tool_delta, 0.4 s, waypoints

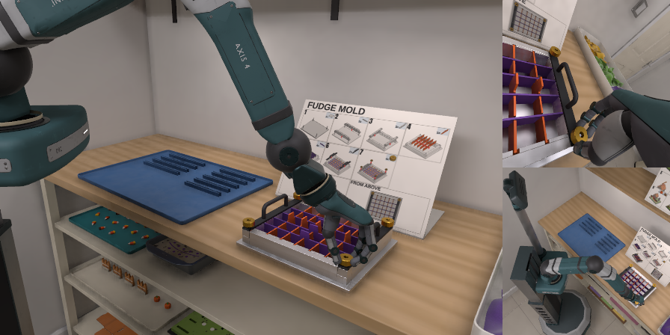R 176 395 639, 0 100 -4, 100 0 -2, 16, tips 11 31 124, 25 63 125, 4 60 124. Base. Camera 1309, 0 33 95, 100 0 0

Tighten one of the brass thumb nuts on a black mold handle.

R500500501499516523484t510538482i496480492m501484492 B500500500
